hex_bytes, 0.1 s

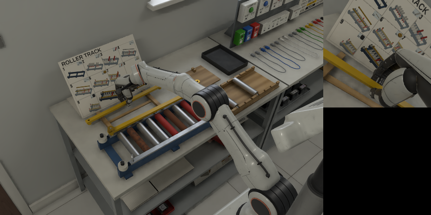R -182 1057 1129, 1 100 1, -61 0 79, 13, tips 20 50 176, 33 84 177, 7 85 177, -15 61 80, -31 60 73. Base. Camera 1106, 0 70 72, 100 0 0

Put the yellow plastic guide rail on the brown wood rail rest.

8007FC82C800800800FED800800800800800800800800800800800800800800800800800800
